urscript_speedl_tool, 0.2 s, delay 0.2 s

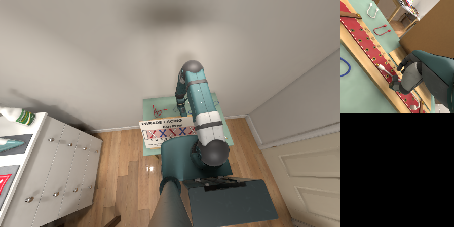R 105 912 416, -9 100 -3, 31 0 -95, 8, tips 18 31 107, 18 64 108, 6 43 74. Base. Head -6 63. Camera 965, 0 89 45, 100 0 0

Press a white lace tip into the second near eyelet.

speedl(in_tool([0.057, 0.001, 0.074, 0.02, -0.01, 0.19]), a=5)
rq_move(255)
set_thumb([0.000, 0.000, 0.000])
set_index([-0.001, -0.016, 0.001])
set_middle([0.000, 0.000, 0.000])
set_base([0.000, 0.000, 0.00])
set_head([0.00, 0.00])
